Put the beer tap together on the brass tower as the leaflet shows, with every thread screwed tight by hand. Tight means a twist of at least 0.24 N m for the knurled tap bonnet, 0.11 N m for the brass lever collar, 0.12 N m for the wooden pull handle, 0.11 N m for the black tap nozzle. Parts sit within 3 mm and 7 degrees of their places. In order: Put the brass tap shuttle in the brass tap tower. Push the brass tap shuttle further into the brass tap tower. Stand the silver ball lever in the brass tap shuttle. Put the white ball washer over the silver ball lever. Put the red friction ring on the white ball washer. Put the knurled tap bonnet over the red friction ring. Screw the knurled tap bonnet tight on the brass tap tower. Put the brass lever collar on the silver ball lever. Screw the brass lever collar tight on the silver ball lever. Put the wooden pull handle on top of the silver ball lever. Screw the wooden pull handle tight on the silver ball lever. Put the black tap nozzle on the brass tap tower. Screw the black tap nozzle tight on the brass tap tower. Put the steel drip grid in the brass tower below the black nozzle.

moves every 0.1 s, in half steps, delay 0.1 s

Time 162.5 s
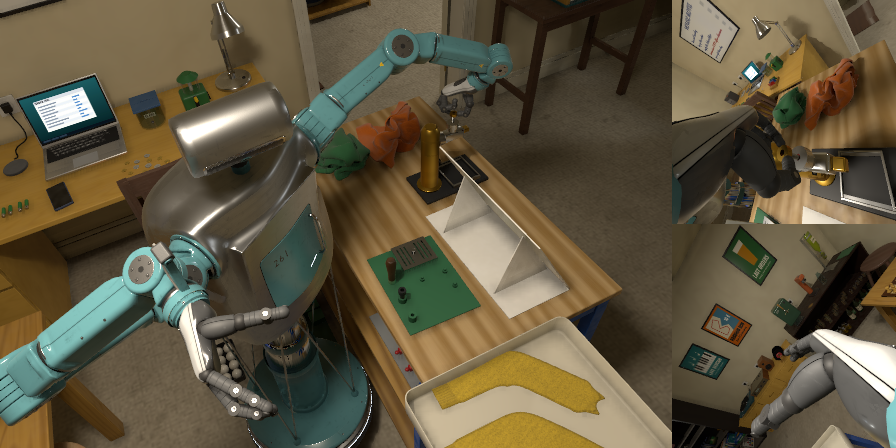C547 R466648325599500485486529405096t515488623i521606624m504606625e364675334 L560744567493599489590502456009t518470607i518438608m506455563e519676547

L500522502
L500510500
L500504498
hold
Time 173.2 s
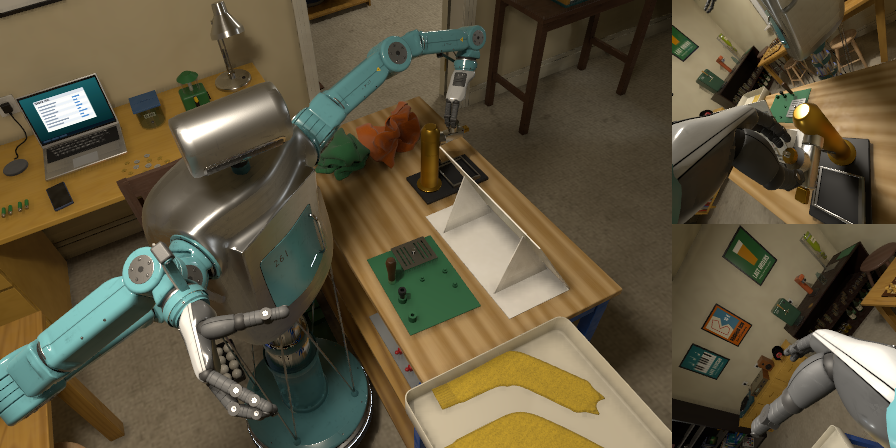C547 R466648325599500485486529405096t515488623i521606624m504606625e364675334 L560745568499600500532500595043t515482625i524425625m506422626e514684554

Lt500498500i500503500m500505500
Lt500501500m500501500
Lt500496499i500503499m500503499
Lt500497500i500501500m500502500
Lt500496499i500502499m500503499
L500500500500502500500t500498500i500502500m500503500
Lt500493500i500508500m500508500
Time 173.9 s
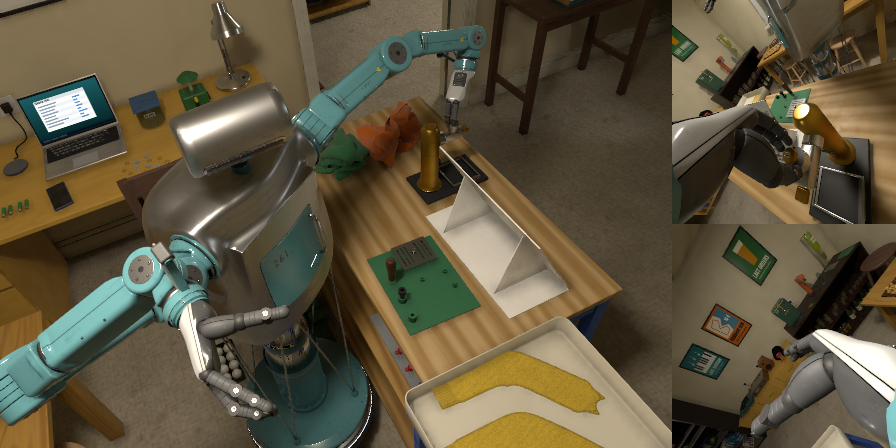C547 R466648325599500485486529405096t515488623i521606624m504606625e364675334 L560745568499600500532500595032t515477624i524430625m506430625e514684554

L500500500500502500500t500490501i500510501m500511501
L500500502500510500500t500490500i500510500m500510500
L500498502500526500500t500496500i500505500m500505500
L500500502500544500500t500496498m500502498
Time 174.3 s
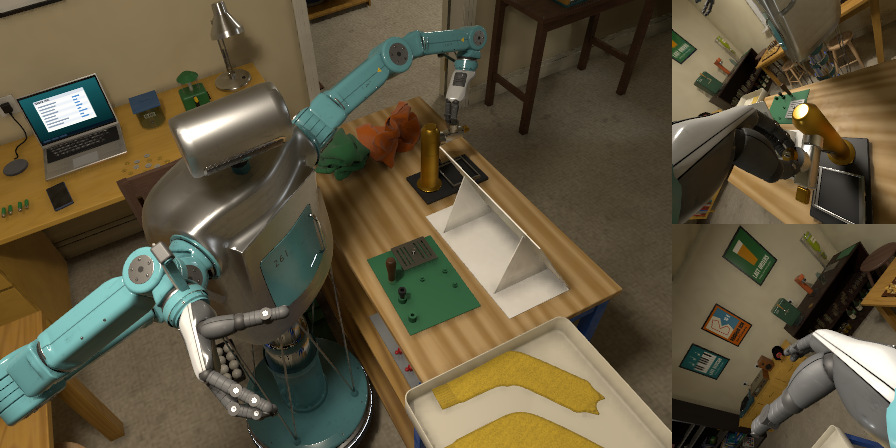C547 R466648325599500485486529405096t515488623i521606624m504606625e364675334 L560745568500600500536500593015t515469625i524438626m506439626e515685553

L500500500500562500500t501488496i498508497m500506497
L500502500500574500500t502481493i498512496m500510495
L500500498500584500500t502480493i498512495m500511495
L500500498500596500500
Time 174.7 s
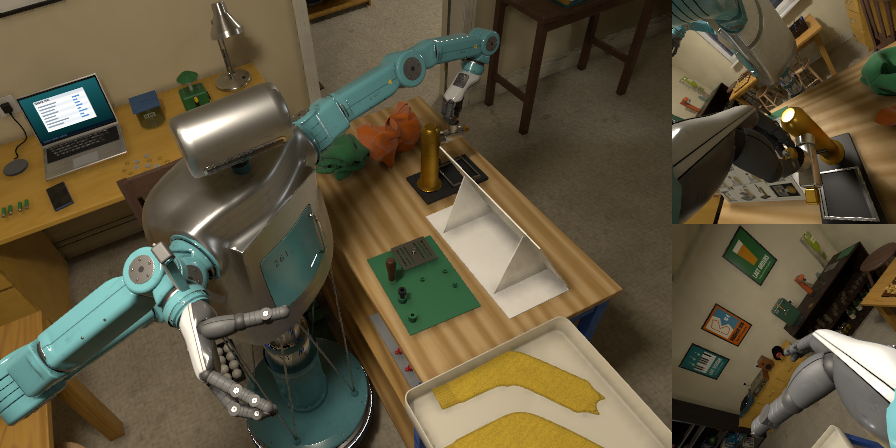C547 R466648325599500485486529405096t515488623i521606624m504606625e364675334 L560745568500600500571500571012t516467624i524439626m506440625e523689546

L500500500500604500500t501481493e504432478
L500500500500608500500m499509496
L500500500500608500500
L500500500500608500500
